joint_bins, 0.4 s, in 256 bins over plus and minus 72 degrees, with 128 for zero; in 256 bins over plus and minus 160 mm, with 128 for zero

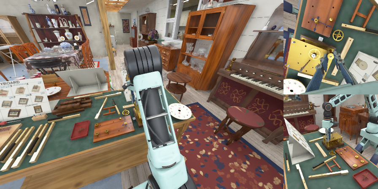R joints -4 31 -16 86 9 64 43, 565 -65 116, 0 0 -100, 84 55 0, 23. Torso joints 230. Base. Camera 2 103 603, 76 -30 -58, -37 -93 0

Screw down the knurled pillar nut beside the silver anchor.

128 128 128 128 128 128 128 72 128 128 128 128
